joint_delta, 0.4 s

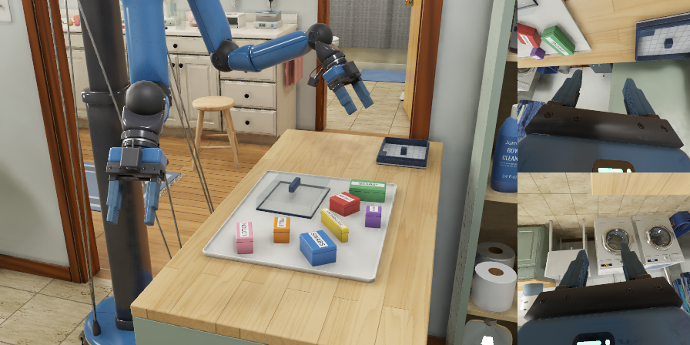R joints 74 0 111 -10 -72 15, 178 -691 166, 1 -64 -77, 100 2 0, 55. L joints -22 16 95 10 -72 -14, 606 -39 186, 51 -39 -77, 60 80 0, 70. Torso joints 816. Base. Camera 508 -1516 611, -11 91 -39, 99 11 -2

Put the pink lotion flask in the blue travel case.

R502502497502501498501 L498500500497500502500 B526607555
